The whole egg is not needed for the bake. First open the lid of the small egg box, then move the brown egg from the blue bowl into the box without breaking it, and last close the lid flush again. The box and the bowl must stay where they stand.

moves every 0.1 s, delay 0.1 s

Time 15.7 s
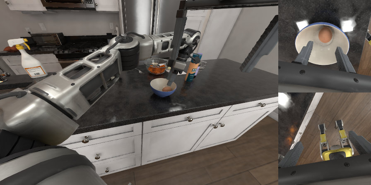C537 R533514300500600500585500447110e582486255 L541564366480598504481500402053e490516328

L498525501500494500500
L498522501500496500500
L498518500
L498514500
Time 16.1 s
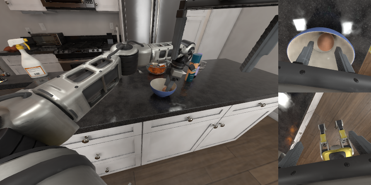C537 R533514300500600500584500447110e582486255 L540575367479598502490500401051e489521330

L499510500
L499505500500500500497
hold
L500500500500500500497
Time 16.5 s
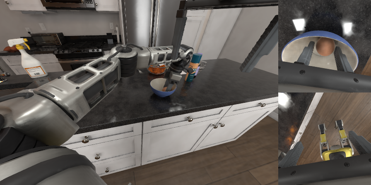C537 R533514300500600500584500447110e582486255 L539578367479598502490500401048e488523330

hold
L500500500500500500497
L500500500
L500500500500500500497
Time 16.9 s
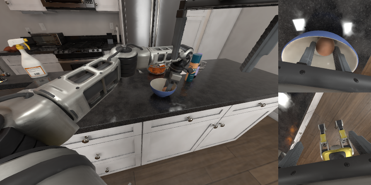C537 R533514300500600500584500447110e582486255 L539578367479598502490500401042e488523331

hold
L500499500500500500497
L500495500
L501489500
L501478500500500500497
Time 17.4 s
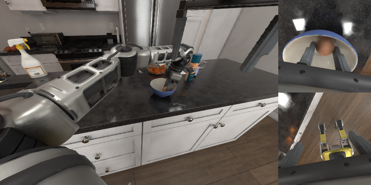C537 R533514300500600500584500447110e582486255 L539577367479598502490500401042e488523330

L501468500
L501462500
L500462500
L493465503501499500500
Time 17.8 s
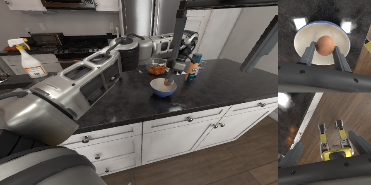C537 R533514300500600500584500447110e582486255 L540563367479598502490500401042e489517329

L484469506501498499500
L467476513502496498500
L452484520504493498500
L444488523505492498500
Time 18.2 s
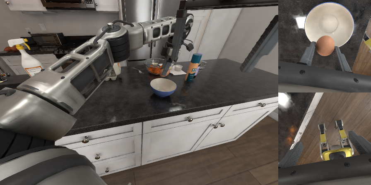C537 R533514300500600500584500447110e582486255 L529550371481598504495503400042e482510330

L443489522504492498500
L443489522504492498500
L443489523505492498500
L443489523505492498500e456496497
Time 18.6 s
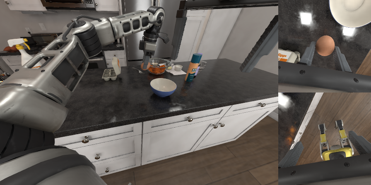C537 R533514300500600500585500447110e582486255 L504546381484598509507510401042e458508335

L444490523505491497500e460497495
L444492523506489496500
L443493523507487496500
L443494523507486495500
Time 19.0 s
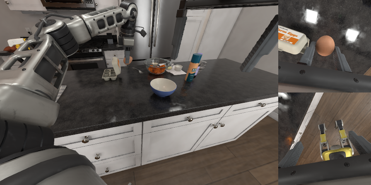C537 R533514300500600500585500447110e582486255 L478541391487598515523518404042e439507333

L444495524508485493500
L444498524510482491500
L446502523512478489500
L455508521512475486500
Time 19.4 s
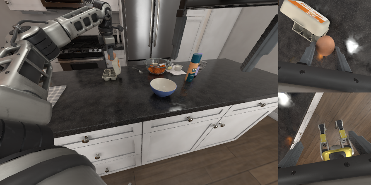C537 R533514300500600500584500447110e582486255 L453540401494596526550526417042e424511329

L465514517512474484500
L476523513512473482500
L485531509512473481500
L493541506510475480500
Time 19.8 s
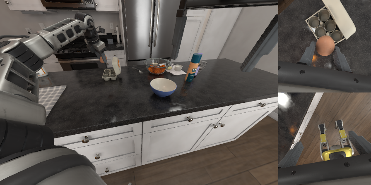C537 R533514300500600500585500447110e582486255 L439548408504590543584521450042e411519323

L498546504509477480500
L499537502506483485500
L500522500503491491500
L501510500501496496500
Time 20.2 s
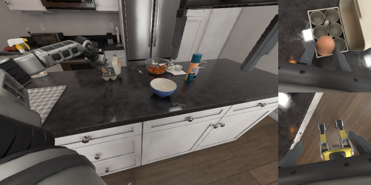C537 R533514300500600500584500447110e582486254 L438565410511583555598502478042e401527315

hold
hold
hold
L500502500
L500507500
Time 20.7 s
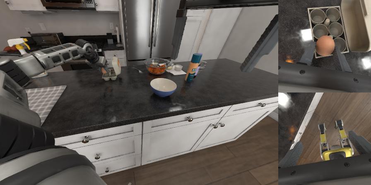C537 R533514300500600500584500447110e582486255 L438567410511582556598500481042e400528314

L500513500500499500500
L500516500
L500515500
L500511500
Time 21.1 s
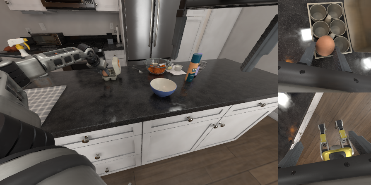C537 R533514300500600500584500447110e582486255 L438573410511582556598500481042e400529314

L500506500
L500503500501500500510
hold
hold
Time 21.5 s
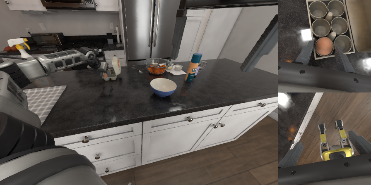C537 R533514300500600500584500447110e582486255 L438575410511582557598500481052e400529314

hold
L499496499
L499490497
L499480494
L498473492499499500496
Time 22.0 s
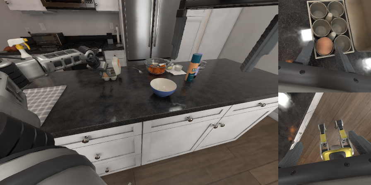C537 R533514300500600500584500447110e582486255 L438573409511582557598500481052e400529314

L499473493
L500475496500499502484
L502467499501498504500e506492505
L506457502501496506481e512485511
